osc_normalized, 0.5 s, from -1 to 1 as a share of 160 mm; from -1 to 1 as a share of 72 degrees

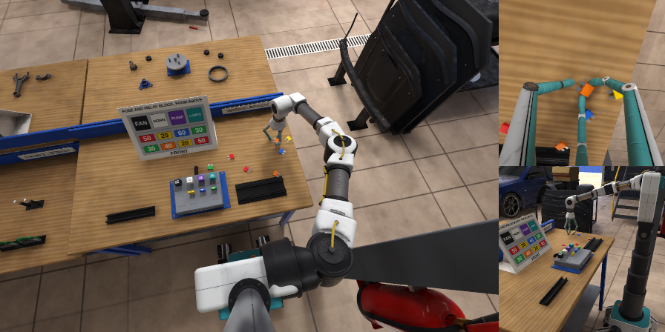R 663 -274 13, 0 0 -100, -39 -92 0, 35, tips 0 -24 199, 21 12 200, -21 12 199. Base. Camera 37 -20 1135, 40 -7 -91, -18 -98 0

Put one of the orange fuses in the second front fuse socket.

[0.001, 0.002, -0.017, 0.000, 0.000, 0.000, 0.93, 0.000, 0.085, -0.020, -0.103, -0.056, -0.035, 0.098, -0.057, -0.032, 0.000, 0.000, 0.000]
